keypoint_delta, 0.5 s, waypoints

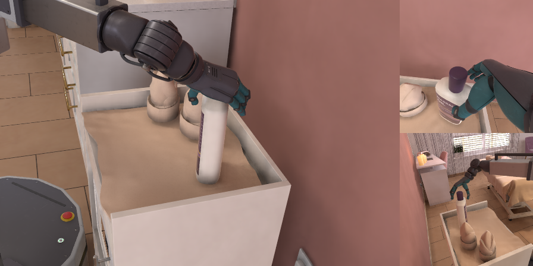R 74 488 836, 7 89 45, 100 -8 1, 84, tips 15 -2 122, 21 99 120, 4 96 123, -12 97 120, -28 96 101. Camera 708, 4 57 82, 100 -7 0

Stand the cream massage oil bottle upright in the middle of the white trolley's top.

R500534516504499500495500500t500500500i500496501m500500500r500501500l500500500
